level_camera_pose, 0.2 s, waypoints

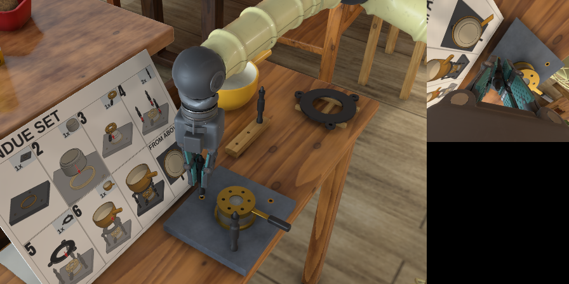R -25 671 669, 0 100 0, 97 0 -25, 14. Camera 770, 0 66 75, 100 0 0
R494668417500600500597500475014

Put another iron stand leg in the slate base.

R494670418500600500597500474000
